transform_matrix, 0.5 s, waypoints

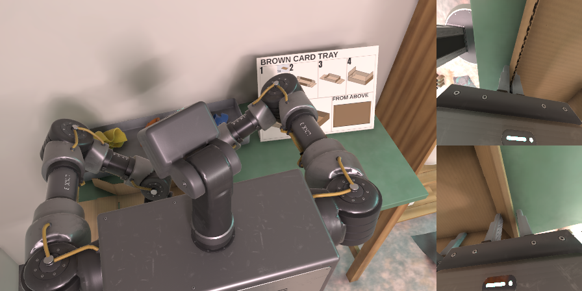R 378 -71 47, 0 1 -100, -8 -100 -1, 31. L 338 85 19, 0 -1 -100, 100 -8 0, 2. Base. Camera -244 54 1203, 59 -14 -79, -25 -97 -2
right matrix: 0.997 -0.079 0.003 0.378 -0.079 -0.997 0.010 -0.071 0.002 -0.010 -1.000 0.047; gripper: 0.031
left matrix: 0.079 0.997 0.000 0.338 0.997 -0.079 -0.005 0.085 -0.005 0.001 -1.000 0.019; gripper: 0.002
base: 0.000 0.000 0.000

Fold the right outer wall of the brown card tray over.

right matrix: 0.997 -0.079 -0.001 0.379 -0.079 -0.997 -0.002 -0.067 -0.001 0.002 -1.000 0.025; gripper: 0.034
left matrix: 0.078 0.997 -0.003 0.339 0.997 -0.078 -0.001 0.086 -0.001 -0.002 -1.000 0.015; gripper: 0.000
